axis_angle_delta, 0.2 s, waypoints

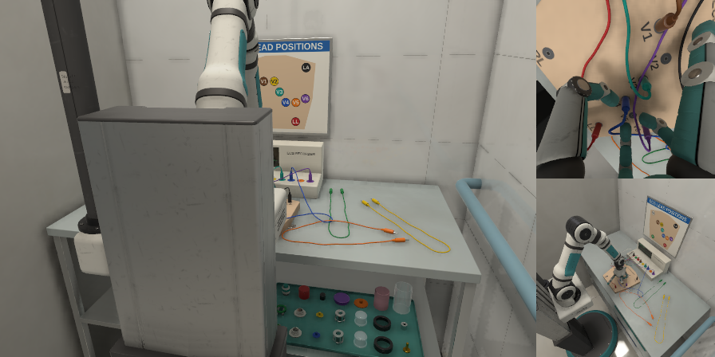R 471 45 61, 0 0 -100, 25 -97 0, 40, tips 0 -28 133, 113 -37 129, 17 23 132, -16 23 133, -113 -37 129. Base. Camera -580 -251 570, 91 23 -35, 23 -97 -3

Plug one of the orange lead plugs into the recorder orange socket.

position: 0.1 -0.4 4.0; rotation: -0.08 1.00 0.04 0.6; gripper: 4.1; thumb: 0.0 -0.1 0.0; index: 0.0 0.0 0.0; middle: 0.0 0.0 0.0; ring: 0.0 0.0 0.0; little: -0.1 0.0 0.0
base: 0.0 0.0 0.0
